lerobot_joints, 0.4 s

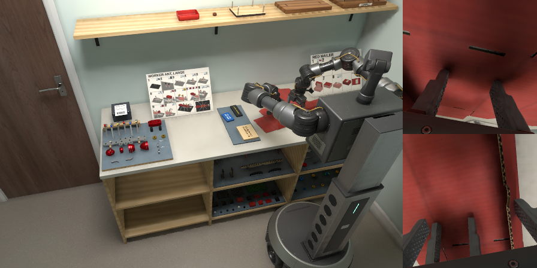R joints 102 -1 -122 83 -58 11 74, 557 -29 870, 8 1 -100, -98 -19 -8, 110. L joints 83 20 -109 81 -33 7 74, 591 20 818, 11 -58 -81, 98 18 0, 55. Torso joints 708. Base. Camera -801 983 2037, 72 -20 -66, -27 -96 0
{"right_j1.pos": 101.8, "right_j2.pos": -1.2, "right_j3.pos": -121.6, "right_j4.pos": 82.6, "right_j5.pos": -58.4, "right_j6.pos": 11.2, "right_j7.pos": 74.1, "right_grip.pos": 100, "left_j1.pos": 82.7, "left_j2.pos": 19.5, "left_j3.pos": -109.0, "left_j4.pos": 81.1, "left_j5.pos": -33.2, "left_j6.pos": 7.5, "left_j7.pos": 73.5, "left_grip.pos": 50, "t1.pos": 708.4, "forward.pos": 0.0, "left.pos": 0.0, "turn_left.pos": 0.0}

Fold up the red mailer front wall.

{"right_j1.pos": 101.9, "right_j2.pos": 0.3, "right_j3.pos": -120.6, "right_j4.pos": 87.1, "right_j5.pos": -58.8, "right_j6.pos": 8.8, "right_j7.pos": 76.7, "right_grip.pos": 100, "left_j1.pos": 81.5, "left_j2.pos": 18.2, "left_j3.pos": -110.0, "left_j4.pos": 79.0, "left_j5.pos": -33.2, "left_j6.pos": 7.7, "left_j7.pos": 72.5, "left_grip.pos": 50, "t1.pos": 707.1, "forward.pos": 0.0, "left.pos": 0.0, "turn_left.pos": 0.0}
